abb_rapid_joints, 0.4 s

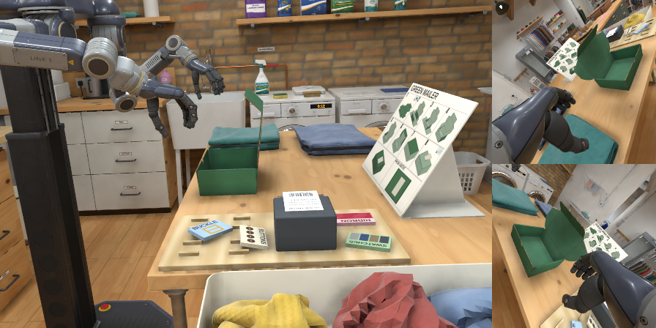R joints 103 88 -102 117 112 -34 -38, 398 -301 1084, 19 14 -97, 79 56 24, 45, tips 15 17 125, 21 77 125, 4 77 126, -12 78 122, -28 79 109. L joints 96 40 -66 118 76 -84 -32, 398 296 1090, 19 -12 -97, -80 56 -22, 75, tips 15 -2 124, 21 -92 125, 4 -91 126, -12 -92 121, -28 -94 108. Torso joints 694. Base. Camera 627 -1327 1283, -6 96 -28, 100 5 -5
T_ROB_R: MoveAbsJ [103.1,88.1,-102.3,116.5,112.1,-34.4,-38.3], vmax, fine, tool0;
T_ROB_R: g_MoveTo 45.2;
T_ROB_R: Set_thumb [15.1,16.7,124.6];
T_ROB_R: Set_index [21.3,77.2,125.2];
T_ROB_R: Set_middle [3.8,76.7,125.6];
T_ROB_R: Set_ring [-12.3,77.5,121.9];
T_ROB_R: Set_little [-27.6,79.3,108.9];
T_ROB_L: MoveAbsJ [96.3,39.8,-65.9,117.9,75.6,-84.3,-31.7], vmax, fine, tool0;
T_ROB_L: g_MoveTo 74.6;
T_ROB_L: Set_thumb [14.9,-2.0,124.4];
T_ROB_L: Set_index [21.3,-92.0,125.4];
T_ROB_L: Set_middle [4.1,-91.4,125.5];
T_ROB_L: Set_ring [-12.1,-92.2,121.4];
T_ROB_L: Set_little [-27.6,-93.8,107.6];
Set_torso [694.0];
Set_base [0.0,0.0,0.0];

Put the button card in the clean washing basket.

T_ROB_R: MoveAbsJ [103.3,87.8,-102.2,116.1,112.5,-34.8,-38.9], vmax, fine, tool0;
T_ROB_R: g_MoveTo 45.5;
T_ROB_R: Set_thumb [15.0,16.8,124.6];
T_ROB_R: Set_index [21.5,77.5,125.1];
T_ROB_R: Set_ring [-12.4,77.8,121.9];
T_ROB_R: Set_little [-27.7,79.3,108.9];
T_ROB_L: MoveAbsJ [96.2,39.8,-66.0,118.2,75.4,-84.2,-31.3], vmax, fine, tool0;
T_ROB_L: Set_thumb [15.0,-1.5,124.3];
T_ROB_L: Set_index [21.3,-92.2,125.4];
T_ROB_L: Set_ring [-12.3,-91.6,121.8];
T_ROB_L: Set_little [-27.3,-93.2,108.0];
Set_base [0.2,-12.6,0.3];
